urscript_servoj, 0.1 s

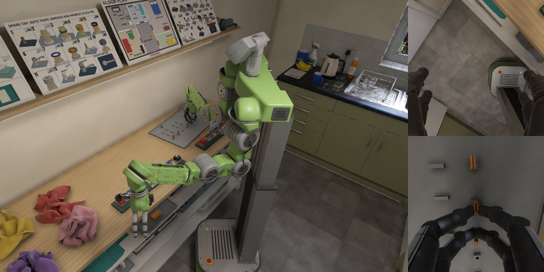R joints 65 10 36 51 139 120 -72, 285 -638 907, 0 0 -100, -83 56 0, 0, tips 18 -7 146, 18 8 146, -18 5 145, -18 -5 145. L joints 29 2 92 24 74 -163 134, 480 421 1147, 0 0 -100, 0 -100 0, 126, tips 18 74 147, 18 -74 147, -18 -74 147, -18 74 147. Torso joints 823. Base. Camera 311 1092 2068, -6 -80 -60, -100 4 5
servoj([1.1375, 0.1811, 0.6336, 0.8874, 2.4230, 2.1006, -1.2645]) # right
rq_move(255) # right
set_thumb([0.018, -0.007, 0.146]) # right
set_index([0.018, 0.008, 0.146]) # right
set_middle([-0.018, 0.005, 0.145]) # right
set_ring([-0.018, -0.005, 0.145]) # right
servoj([0.5126, 0.0273, 1.6047, 0.4265, 1.2848, -2.8504, 2.3433]) # left
rq_move(0) # left
set_thumb([0.018, 0.074, 0.147]) # left
set_index([0.018, -0.074, 0.147]) # left
set_middle([-0.018, -0.074, 0.147]) # left
set_ring([-0.018, 0.074, 0.147]) # left
set_torso([0.823])
set_base([0.000, 0.000, 0.0000])

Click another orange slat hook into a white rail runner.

servoj([1.1336, 0.1700, 0.6694, 0.8928, 2.3956, 2.1478, -1.2880]) # right
set_thumb([0.018, 0.022, 0.128]) # right
set_index([0.018, -0.033, 0.117]) # right
set_middle([-0.018, -0.031, 0.118]) # right
set_ring([-0.018, 0.032, 0.118]) # right
servoj([0.5128, 0.0278, 1.6038, 0.4268, 1.2847, -2.8502, 2.3429]) # left
set_base([0.000, 0.000, -0.0003])
